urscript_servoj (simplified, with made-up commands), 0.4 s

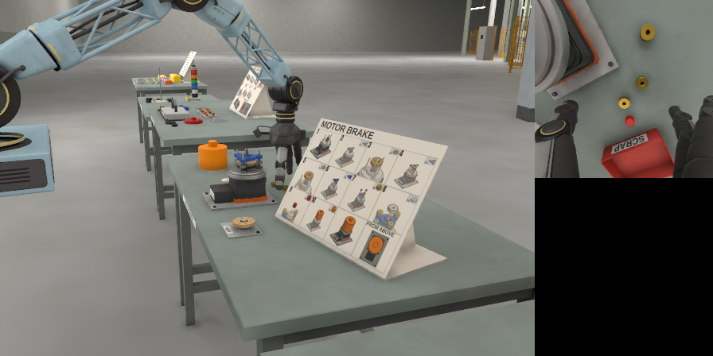R joints -9 58 11 74 -12 49 -30, 850 214 51, 0 0 -100, 60 80 0, 152, tips 0 -91 177, 30 125 157, 0 90 179, -30 122 159. Torso joints 530. Base. Camera 186 -1097 472, 40 87 -28, 91 -42 0
servoj([-0.1599, 1.0121, 0.1839, 1.2916, -0.2123, 0.8571, -0.5243])
rq_move(0)
set_thumb([0.000, -0.091, 0.177])
set_index([0.030, 0.125, 0.157])
set_middle([0.000, 0.090, 0.179])
set_ring([-0.030, 0.122, 0.159])
set_torso([0.530])
set_base([0.000, 0.000, 0.0000])

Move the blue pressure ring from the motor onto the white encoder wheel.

servoj([-0.1442, 0.9623, 0.2022, 1.3229, -0.2217, 0.8796, -0.5759])
rq_move(8)
set_thumb([0.000, -0.085, 0.176])
set_index([0.030, 0.124, 0.157])
set_middle([0.000, 0.083, 0.178])
set_ring([-0.030, 0.125, 0.157])
set_base([0.000, 0.000, 0.0001])
